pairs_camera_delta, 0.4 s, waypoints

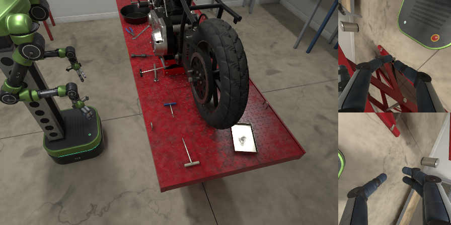R -572 33 1605, 51 79 35, 64 -8 -76, 33, tips 0 -26 145, 12 24 147, -12 24 146. L -719 -274 1866, 37 89 25, -48 -5 88, 47, tips 0 6 144, 12 -13 147, -12 -102 130. Base. Camera 1906, 2 -65 -76

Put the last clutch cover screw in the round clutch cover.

R: position x=+0 y=+0 z=+0 grip=+1 thumb thumb_x=+0 thumb_y=+0 thumb_z=+0 index index_x=+0 index_y=+0 index_z=+0 middle middle_x=+0 middle_y=+0 middle_z=+0 | L: position x=+133 y=-40 z=+9 rotation rx=-0.9 ry=-1.8 rz=-24.9 grip=-15 thumb thumb_x=+0 thumb_y=-3 thumb_z=-1 index index_x=+0 index_y=+5 index_z=-2 middle middle_x=+0 middle_y=-2 middle_z=-1 | base forward=+0 left=+0 turn_left=+0.0
